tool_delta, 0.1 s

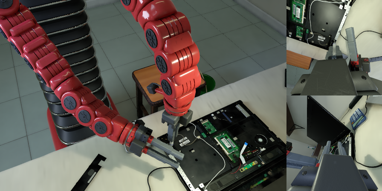R 91 651 327, 88 16 -44, -31 91 -29, 24. L 84 638 400, 1 100 0, -59 1 -81, 10. Camera 763, -1 75 66, 100 1 0

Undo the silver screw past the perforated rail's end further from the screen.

R500500500500500500500 L500499504501500438490
